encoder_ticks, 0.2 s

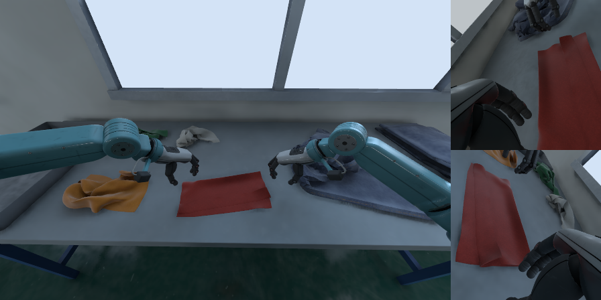R joints 65 50 -48 106 78 -72 -12, 530 -197 63, -2 -1 -100, 55 84 -2, 40, tips 16 20 124, 21 74 126, 4 75 125. L joints 105 51 -98 114 79 -48 17, 520 134 82, 0 0 -100, -64 77 0, 51, tips 15 -14 125, 21 -80 125, 4 -80 125. Torso joints 205. Base. Head 0 40. Camera 197 0 468, 77 0 -64, 0 -100 0
2788,2619,1504,3256,2936,1234,1908,40,16,20,124,21,74,126,4,75,125,3247,2627,931,3340,2944,1506,2238,51,15,-14,125,21,-80,125,4,-80,125,205,0,0,2048,2048,2503

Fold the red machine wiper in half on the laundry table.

2806,2593,1481,3284,2861,1196,2054,37,16,22,124,21,72,125,4,74,125,3247,2627,931,3340,2944,1506,2239,52,15,-13,125,21,-80,125,4,-80,125,205,0,0,2048,2048,2503
